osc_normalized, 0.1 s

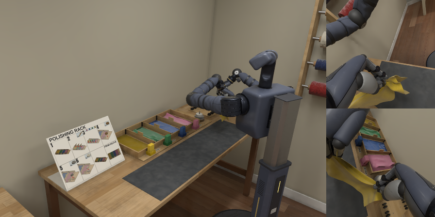R 607 -197 239, 0 0 -100, 41 91 0, 0, tips 16 48 121, 25 44 124, 4 48 123, -11 43 56, -22 42 51. L 456 -129 240, -1 0 -100, 40 92 0, 0, tips 15 -39 123, 26 -47 125, 6 -48 125, -10 -43 56, -22 -42 51. Base. Camera -1022 1304 1009, 80 -47 -38, -50 -87 4

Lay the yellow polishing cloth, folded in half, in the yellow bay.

[0.000, 0.000, 0.000, 0.000, 0.000, 0.000, 1.00, 0.000, 0.000, 0.000, 0.000, 0.000, 0.000, 0.000, 0.000, 0.000, 0.000, 0.000, 0.000, 0.000, 0.000, 0.000, 0.000, 0.000, 0.000, 0.000, 0.000, 0.000, 1.00, 0.000, 0.000, 0.000, 0.000, 0.000, 0.000, 0.000, 0.000, 0.000, 0.000, 0.000, 0.000, 0.000, 0.000, 0.000, 0.000, 0.000, 0.002]
